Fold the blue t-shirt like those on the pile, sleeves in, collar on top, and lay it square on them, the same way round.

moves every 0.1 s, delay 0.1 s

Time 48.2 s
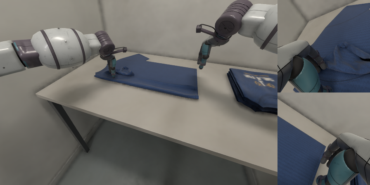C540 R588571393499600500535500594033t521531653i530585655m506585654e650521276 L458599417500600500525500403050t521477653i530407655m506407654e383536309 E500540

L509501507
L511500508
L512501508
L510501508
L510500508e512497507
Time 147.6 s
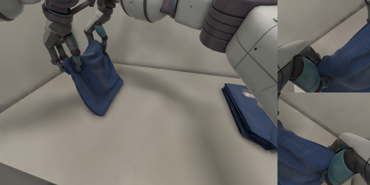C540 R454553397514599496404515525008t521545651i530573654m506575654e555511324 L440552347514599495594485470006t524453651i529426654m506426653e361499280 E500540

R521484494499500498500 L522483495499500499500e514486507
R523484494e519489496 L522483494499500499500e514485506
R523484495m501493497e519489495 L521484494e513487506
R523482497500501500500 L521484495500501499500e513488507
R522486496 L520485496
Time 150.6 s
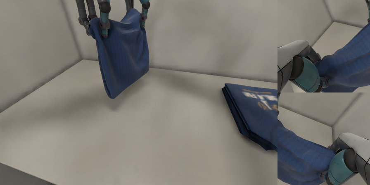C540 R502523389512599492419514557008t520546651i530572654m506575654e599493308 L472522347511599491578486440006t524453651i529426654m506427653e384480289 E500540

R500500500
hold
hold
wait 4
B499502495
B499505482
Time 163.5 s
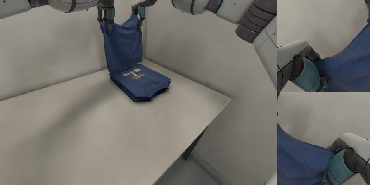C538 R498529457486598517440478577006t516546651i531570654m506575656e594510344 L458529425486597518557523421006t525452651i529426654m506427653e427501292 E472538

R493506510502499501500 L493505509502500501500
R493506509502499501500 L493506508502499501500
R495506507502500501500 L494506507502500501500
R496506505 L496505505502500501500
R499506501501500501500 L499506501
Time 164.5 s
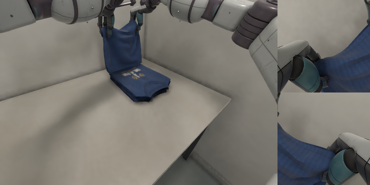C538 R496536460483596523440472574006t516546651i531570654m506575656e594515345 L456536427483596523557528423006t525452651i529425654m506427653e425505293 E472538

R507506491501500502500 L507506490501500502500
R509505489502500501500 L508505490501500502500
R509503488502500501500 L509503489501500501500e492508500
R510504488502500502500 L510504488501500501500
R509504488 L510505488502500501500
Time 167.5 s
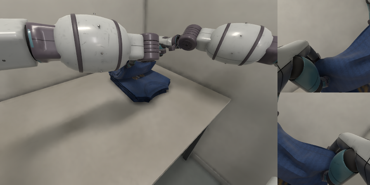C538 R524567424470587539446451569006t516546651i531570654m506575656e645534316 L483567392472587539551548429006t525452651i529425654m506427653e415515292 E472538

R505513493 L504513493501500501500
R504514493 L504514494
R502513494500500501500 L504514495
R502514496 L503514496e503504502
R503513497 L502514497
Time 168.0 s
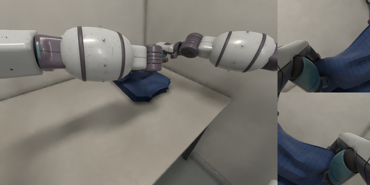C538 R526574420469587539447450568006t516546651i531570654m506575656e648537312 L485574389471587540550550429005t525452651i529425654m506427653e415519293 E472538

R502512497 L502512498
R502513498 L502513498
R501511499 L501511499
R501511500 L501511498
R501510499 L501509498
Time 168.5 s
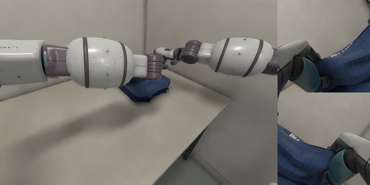C538 R527581420469587539447450568006t516546651i531570654m506575656e649539311 L486581388471587540550550429005t525452651i529425654m506427653e416523294 E472538

L500505499
hold
hold
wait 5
R501502499 L502501499
R502503498 L503502498
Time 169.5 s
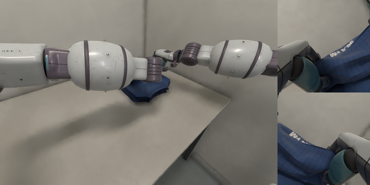C538 R527583419469587539447450568006t516546651i531570654m506575656e649539311 L486583388471587540550550429005t525452651i529425654m506427653e416524294 E472538

R504503497 L504502497
R504502497 L504502497e503497501
R504503497 L504502497
R504503498 L503501497m501505498
R503502498500500499500t507514496i499490496m500492496 L503501497t498490497i500510497m500503499
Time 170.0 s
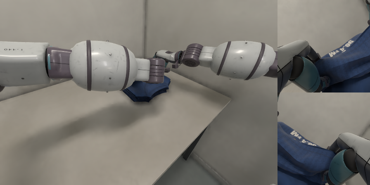C538 R529583418469587539447450568006t516546651i531570654m506575656e650540310 L488583386471587540550550429005t525452651i529425654m506427653e417523294 E472538

R502502498499500499500t506504500i499498499m500496498 L502501497499499499500t497501501i501502500m500498501
R502501498497500498500t505493501i499507500m500502498 L501501498497499498500t496512502i501494500m500492501
R502499499495500496500t505496501i499503500m500500498 L500500499495500496500t496509502i501497500m500495501
R501498500493500495500t504493501i499506500m500503499 L500499499493500495500t497511501i500494500m500493500
R500497500492500494500 L500497499492499494500i500498501m500498501
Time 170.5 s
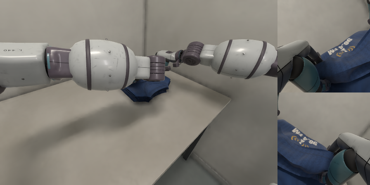C538 R530584417473590535445456571015t521540653i530576654m506576654e650539309 L489584385474590536552544427021t521462653i530421654m506421654e416524294 E472538

R500497499491500493500t502493501i500507500m500506500 L501497499491499493500t500506500i500495500m500496500
R500496499490500492500t501497500i500503500m500503500e489489512 L501496500490500493500t501501500i500499500m500499500e495500498
R500496500489500491500t500496500i500503500m500505500 L500496500489500492500t501503500i500496500m500496500e496499498
R499495500489500491500t499500499i500501500m500501500 L500496500489499492500t501500500i500498500m500498500
R500496500488500491500t499497500i500504500m500504500 L500496500489499491500t500504500i500495500m500495500
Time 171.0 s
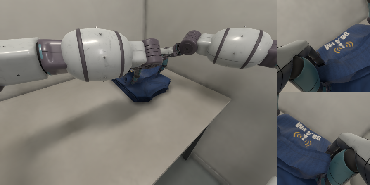C538 R531583416485597519440476576028t523533654i530582655m506582654e646536315 L490582384485597519558524422032t521469653i530416655m506416654e414525293 E472538

R500495500488500491500t499499500i500501500m500501500 L500496500488500491500t500501500i500499500m500499500
R500495501488500491500t499496500i500504500m500504500 L500495501488500491500t500504500i500496500m500496500
R499494501489500491500t499499500i500501500m500501500 L500495500489500491500t500502500i500499500m500499500
R499494501490500491500t499496500i500505500m500504500 L500495500489499491500t500505500i500495500m500495500e500501500
R499495500490500491500t500499500i500501500m500501500 L499495501490499492500t500501500i500499500m500499500e501501501
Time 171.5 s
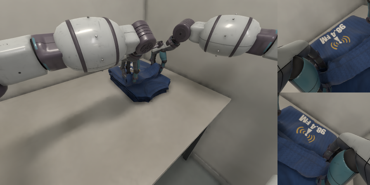C538 R532581415501600498438502579035t521530653i530586655m506586654e637531323 L491580383501600498560498420039t521472653i530412655m506412654e413528293 E472538

R499495500490500492500t500496500i500504500m500504500 L500495501491499493500t500504500i500496500m500496500
R500496500491500493500t500499500i500501500m500501500 L500497501492500494500t500501500i500499500m500499500
R500495501493500494500t500496500i500504500m500504500e485489510 L500495501493500494500t500505500i500496500m500495500
R500497500494500495500t500499500i500501500m500501500e487490508 L500497500494500495500t500501500i500499500m500499500
R500498500496500496500t500496500i500504500m500504500 L501497499496499497500t500504500i500496500m500496500
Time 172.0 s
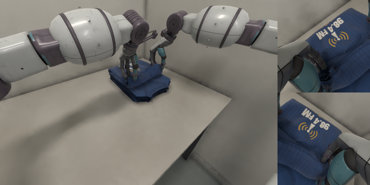C538 R532578414513598483440521577043t521527653i530590655m505590654e628526329 L491578383513598483559479422048t521476653i530408655m506407655e414530294 E472538

R501500499t500493500i500506500m500506500 L501500499497499498500t500506500i500494500m500494500
R501499500499500499500t500490500i500509500m500509500 Lt500510500i500490500m500490500
Rt500489500i500511500m500511500 Lt500512500i500489500m500489500
Rt500488500i500511500m500511500 Lt500512500i500489500m500489500
Rt500488500i500511500m500511500 Lt500512500i500489500m500489500
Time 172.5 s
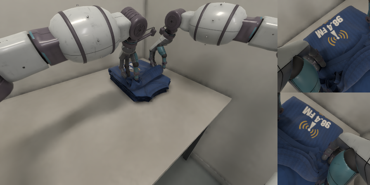C538 R532577414516597480440526576065t521516653i530601655m505601654e626524331 L492577382516597480559474424071t521487653i530396655m505396655e415530294 E472538

Rt500488500i500511500m500511500 Lt500512500i500489500m500489500
Rt500488500i500511500m500511500 Lt501510500i500491500m500491500
Ri500509500m500509500
hold
hold
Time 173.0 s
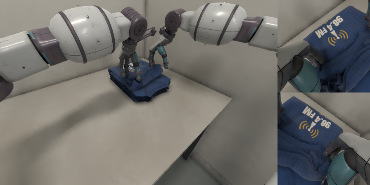C538 R532577414516597480440526576098t521499653i530617655m505617655e626524331 L492577382516597480559474424100t522502653i530383655m505382655e415530294 E472538

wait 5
R501501500500501500500t501501500i500499500m500498500 L500502500t500497500i499502500m500502500
R502503500t501505500i500495500m500494500 L499504501t500493500i499505500m500506500
R501504498500501499500t500508500i500492500m500491500 L500505501t500490500i500509500m500509500
R500503497t500503500i500500499m501500500 L502504500t499495500i500504500m500505500
R501501496t500506500i500497500m500498500 L505502497t499495500i500504500m500505500
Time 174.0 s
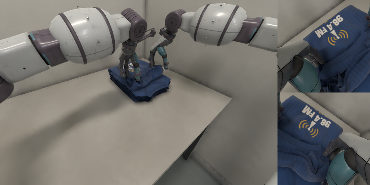C538 R533578413516597479441526577090t522502654i530613655m505613655e626524331 L491578383516597480559474424089t522497653i530387655m505387655e415530294 E472538

R504500495t500499500i500499500m500498500 L505501495i500501500m500501500
R505500494t500503500i500494500m500495500 L505500494t500490500i500506500m500503499
R505500494t500503500m500495500 L505500493t500498500i500502500m500502500
R504500494t500509500i500495500m500498500 L505500493t500496500i500503500m500502500
R504501494t500499500i500499500m500499500 L505500494t500503500i500499500
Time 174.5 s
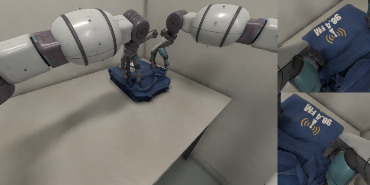C538 R534578411516597480441526577082t522506654i530609654m506609655e629525329 L494578380516597480559475424075t521488653i530394655m506392654e415531294 E472538

R504501494t500500499m500499500 L505500494
R505500494t500498500 L506500493m500499500
R505500494 L505500493e500497499
R505501495 L505500493
R505501495 L505500493
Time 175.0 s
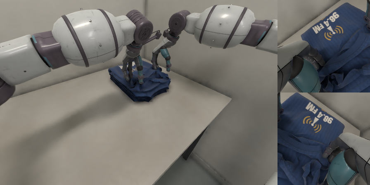C538 R537579408516597479441526577079t522508653i530607654m506607655e632526327 L497579377516597480559475424077t521491653i530393655m506393654e414532294 E472538

R505502494 L506503493
R505501495 L506501495
R505501494 L505500494
R505501493 L505500493
R504500494 L505500493
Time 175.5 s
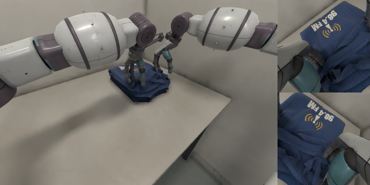C538 R539580405516597480441526577078t522508654i530607654m506607655e635527325 L499580374516597480559475424078t521491653i530393655m506392654e415532294 E472538

R502500497
hold
R500501500
hold
hold
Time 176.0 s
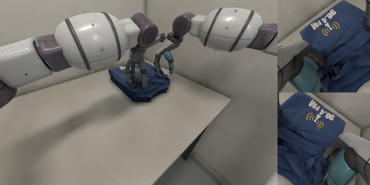C538 R540580404516597480441526577078t522508654i530607654m506607655e636528324 L500580372516597480559475424078t521491653i530393655m506392654e415533294 E472538

R504500498 L501500496
R507500496500499501500 L501500493
R508500495 L503500492
R506500494 L504500493
R504500494 L505500494
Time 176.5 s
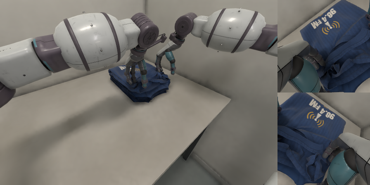C538 R542581402516597480440526576078t522508654i530607654m506607655e638529322 L501580370516597480559475424078t521491653i530393655m506392654e414533294 E472538

R504500493 L504501494e500497500
R504500493 L504500494
R505500493 L504500494
R504499494 L505499494
R504500494 L505500494
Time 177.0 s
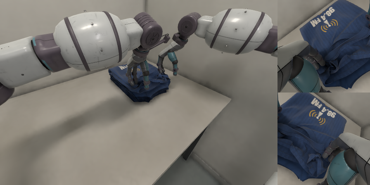C538 R545580399516597480441526576078t522508654i530607654m506607655e641530319 L503580366516597480559475424078t521491653i530393655m506392654e414532294 E472538

R505501494 L505500495e501495500
R505501493 L505501494e500490499
R505500493 L506500494e501487499
R504500493 L505500494e501488499
R505500493 L505500494e502492500
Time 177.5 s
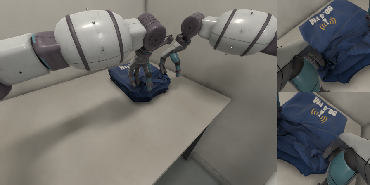C538 R547580395516597480440526576078t522508654i530607654m506607655e644531316 L506580363515597480559475424078t521491653i530393655m506392654e415529294 E472538

R505501494 L505500494e501497500
Le500500500
hold
hold
hold
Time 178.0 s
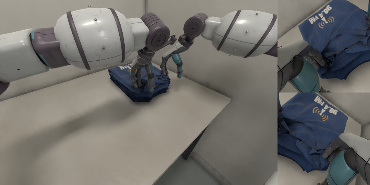C538 R549580393515597480440526576078t522508654i530607654m506607655e646532315 L508580361516597480559475424078t521491653i530393655m506392654e415526294 E472538

hold
hold
hold
R500494499 L500495500
R500488499 L500489500
R500485499 L501485499
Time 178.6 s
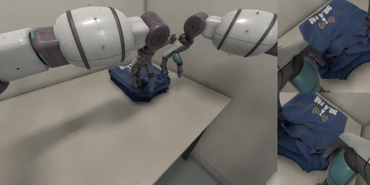C538 R549579393516597480441526576078t522508654i530607654m506607655e646532314 L508578361516597480559474424078t521491653i530393655m506392654e415526294 E472538

R500486500 L501485499
R500486500 L500486500
R500487501i500498500m500498500 L499488501t500498500i500501500m500502500
R498491503t500504500i500494500m500495500 L498491503t500495500i500505500m500505500
R496494504t500507500i500491500m500491500e496493503 L497494504t500491500i500508500m500509500e500494499
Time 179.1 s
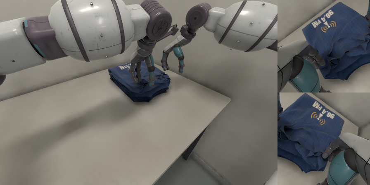C538 R549572393515597480440525576077t522508654i530607654m506606655e645530315 L508571361516597480559474424076t521490653i530393655m506393654e416523294 E472538

R494495507501500500500t500510500i500489500m500490500 L495495507501500500500t500489500i500510500m500510500e500493499
R492493509502500501500t500510500i500495500m500495500 L493494509502500501500t500501500i500501500m500501500
R490491511502500502500t500508500i500495500m500495500 L492492512502500502500t500495500i500504500m500502500
R488490512502500502500t500500499i500498500m500498500 L491491514502500502500t500501500i500502500m500502500
R488491513502500501500t500507499i500492499m500494499 L490490515502500501500t500496500i500505500m500505500
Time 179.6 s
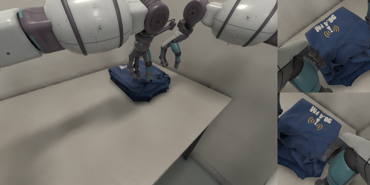C538 R545567397514597482440523577054t522521654i530596655m506596655e642527318 L505567366514597482560477423060t521482653i530401655m506401655e416519293 E472538

R488492514502500501500t500501500i500498500m500498500 L490490514503500501500t500496500i500504500m500505500
R488492513502500502500t500503500i500498500 L491491513503499502500t501491499i500506499m500502499
R490492511502500502500t500499500i500502500 L493493511t501500500i500502500m500501500
R493494508502500501500i500501500 L495496509501500501500t500499500i500501500m500501500
R495496505 L496498506t499502500i500499500
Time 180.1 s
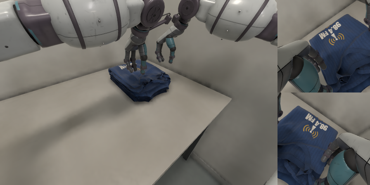C538 R539563404511598485440519577049t522523653i530592654m506593655e637525322 L500563373512598485561481423049t522476653i530408654m506406654e416517293 E472538

R497499502501500500500 L498499503
L499499501501500500500
R501500500
hold
hold
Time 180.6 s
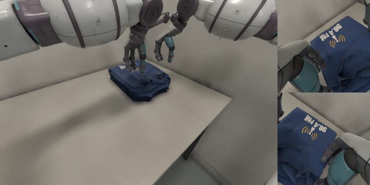C538 R538562405511598486440518578050t522523653i530593654m506593655e636524323 L499562374511598486561482422050t521477653i530407654m506407654e416516293 E472538

hold
R500502500t500496500i500504500m500504500 L501503500t500504500i500496500m500496500
R500505499499500500500t500493500i500508500m500508500 L501505499499500500500t500507500i500492500m500492500
R501509498498500499500t500491500i500510500m500510500 L502509498498500499500t500510500i500490500m500490500e501502501
R502512498497500498500 L503511497497500498500
R503514497497500498500m500503500 L503514496497500497500
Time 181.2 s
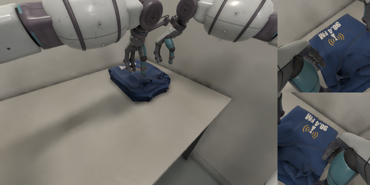C538 R538565404512598484440520577065t522516653i530601654m506602655e636525323 L500565373512598484560480423066t521485653i530399654m506398654e416518293 E472538

R503516496497500497500 L503516495497500497500
R503516497497500497500 L503516496496500497500
R502516497497500498500 L504516496496500498500
R502515497497500498500 L503515497497500498500
R503513497497500498500 L503514497497500498500
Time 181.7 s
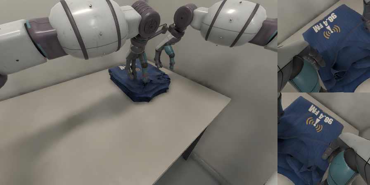C538 R540574402516596479441527576069t522513653i530603654m506603655e636526324 L502573371517596478559473424070t521487653i530397654m506397654e416524294 E472538

R502509498498500498500e498498501 L502510497498500498500
R501507499498500499500e499497500 L502507498499500499500e500502500
R500507499 L501507498
R500509500 L500508499
R501513499 L500513499
